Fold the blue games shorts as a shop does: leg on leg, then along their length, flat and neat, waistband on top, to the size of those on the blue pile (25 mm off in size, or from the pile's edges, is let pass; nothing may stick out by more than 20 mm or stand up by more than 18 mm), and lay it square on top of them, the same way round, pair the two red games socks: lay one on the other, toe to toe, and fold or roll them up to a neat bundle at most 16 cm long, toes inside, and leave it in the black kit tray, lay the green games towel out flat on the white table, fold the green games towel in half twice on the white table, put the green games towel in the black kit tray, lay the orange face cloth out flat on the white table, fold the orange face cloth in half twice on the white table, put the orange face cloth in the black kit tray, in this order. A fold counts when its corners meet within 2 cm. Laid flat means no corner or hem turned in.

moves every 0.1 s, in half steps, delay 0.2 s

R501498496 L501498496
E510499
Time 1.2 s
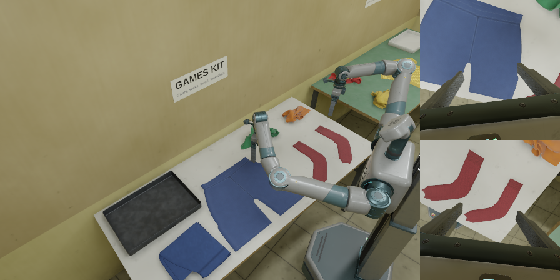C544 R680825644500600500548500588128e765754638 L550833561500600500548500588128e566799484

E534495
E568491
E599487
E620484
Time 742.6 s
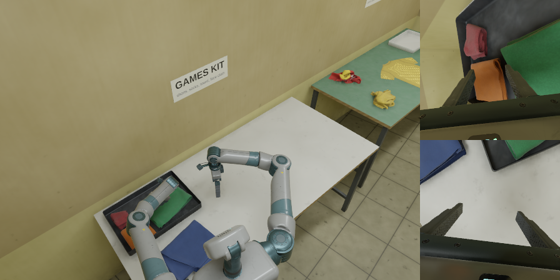C544 R487858523500600500487500599128e570800505 L380883499434572478558567547075e397809436

L506468469498496458500
L504468468501496457500
L502470467509494459500
L501472466517494461500
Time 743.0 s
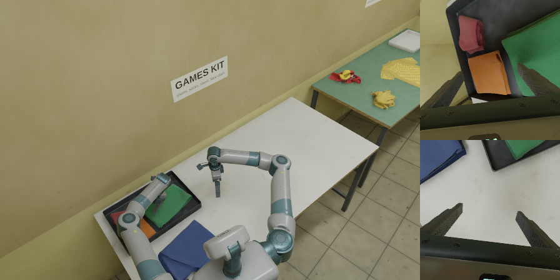C544 R487858523500600500487500599128e570800505 L381878494453585476571552547128e385803429

L500474463522492464500
L498474462522490464500e420496423
L497476464521490466500e427498425
L495478468519492470500
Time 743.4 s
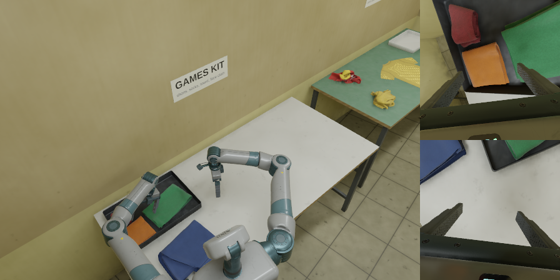C544 R487858523500600500487500599128e570800505 L381874490472594482578534552128e374801420

L497484473514494478500
L497490480511496485500
hold
hold
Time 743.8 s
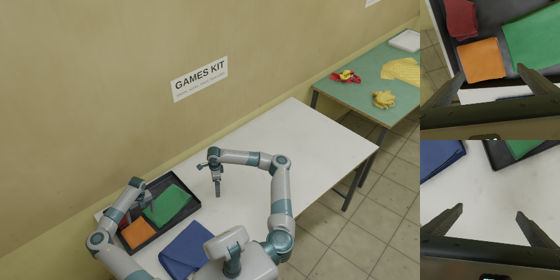C544 R487858523500600500487500599128e570800505 L380871484489599493580513559128e362801407

hold
hold
hold
hold
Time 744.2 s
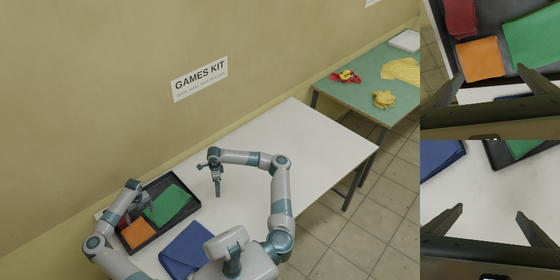C544 R487858523500600500487500599128e570800505 L380870483493600495579509560128e360801405

L501498498
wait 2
L499492493
L498484483501500498500
L492468466502500497500
L487456449
L483446433503500495500
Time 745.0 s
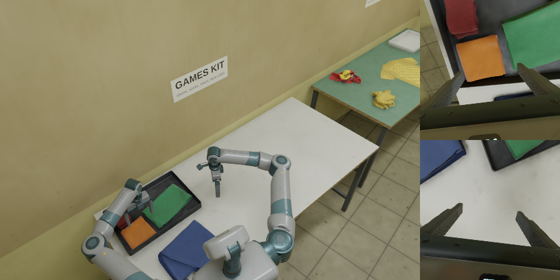C544 R487858523500600500487500599128e570800505 L380869482493600495580509560128e360801404

L482442421503500495500
L480448413503500495500
L479458410503500495500
L479470406e462488412
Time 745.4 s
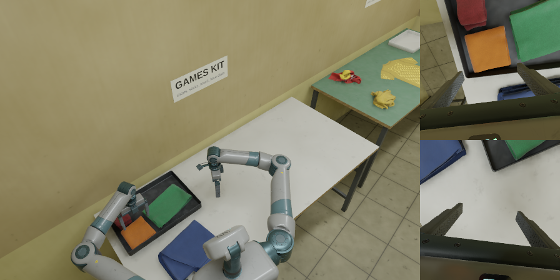C544 R487858523500600500487500599128e570800505 L377859469496600497580505560128e351797390

L480476404
L482480401501500498500
L483484399
L483486396500500496500
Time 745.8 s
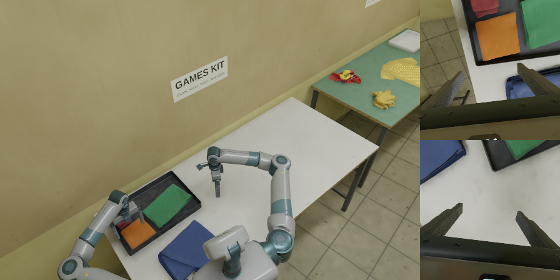C544 R487858523500600500487500599128e570800505 L373855456497600499580503560128e346796379

L484488394
L485492400500498496500
L488494411
L491496431
